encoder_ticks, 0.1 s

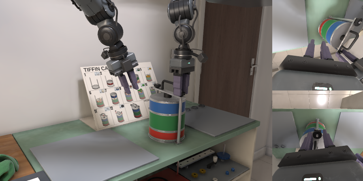R joints 94 -13 -127 116 -54 -12 -158, 223 34 209, 0 0 -100, -19 98 0, 36. L joints 84 59 -120 123 -44 -6 -43, 323 190 223, -5 -37 -93, -13 -92 37, 24. Torso joints 677. Base. Camera -370 693 414, 78 -59 -23, -60 -80 1
3117,1901,607,3365,1435,1913,255,36,3004,2722,687,3448,1544,1977,1558,24,677,0,0,2048

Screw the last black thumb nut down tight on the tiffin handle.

3115,1899,602,3361,1440,1911,241,36,3004,2723,687,3448,1544,1977,1558,24,677,0,0,2048
